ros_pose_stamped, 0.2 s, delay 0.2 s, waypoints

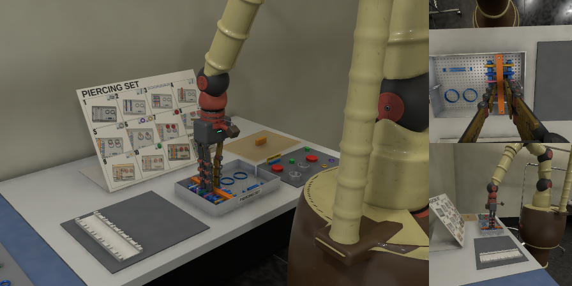R 489 106 49, 0 0 -100, -15 99 0, 22. Base. Camera -428 726 605, 77 -52 -37, -56 -83 2
pose: {position: {x: 0.4889, y: 0.1057, z: 0.0490}, orientation: {x: 0.075, y: -0.997, z: 0.001, w: 0.000}}
gripper: {position: 0.0222}
base: {forward: 0.0000, left: 0.0000, turn_left: 0.000}

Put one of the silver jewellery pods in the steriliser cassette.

pose: {position: {x: 0.4839, y: 0.0726, z: 0.0761}, orientation: {x: -0.020, y: -1.000, z: -0.001, w: -0.003}}
gripper: {position: 0.0522}
base: {forward: 0.0007, left: -0.0001, turn_left: 0.000}
